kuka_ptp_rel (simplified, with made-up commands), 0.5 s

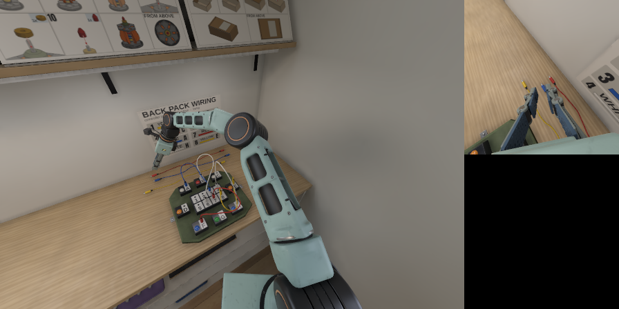R joints -15 65 49 59 -20 50 123, 528 538 133, -7 52 -85, 98 21 5, 21. Torso joints 380. Head 2 42. Camera 4 138 683, 74 3 -67, 4 -100 0

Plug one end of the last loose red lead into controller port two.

PTP_REL {A1 0.59, A2 13.27, A3 3.47, A4 -12.63, A5 4.32, A6 0.96, A7 -10.51}
